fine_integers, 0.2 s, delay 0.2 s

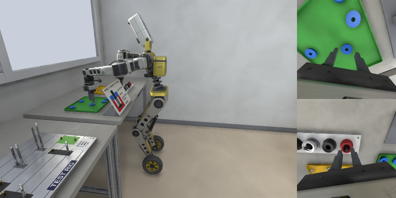R 277 88 78, 0 0 -100, -26 97 0, 26. L 415 400 49, 0 0 -100, -70 71 0, 52. Base. Camera -151 1414 449, 12 -93 -34, -99 -13 0
27749,8830,7833,-4042,31115,28,2560,41522,40009,4939,11954,-29043,6,5234,0,0,0

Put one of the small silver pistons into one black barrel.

32368,9317,8500,-4238,31162,90,2560,41524,40008,4935,11954,-29043,7,5234,-3,1,0
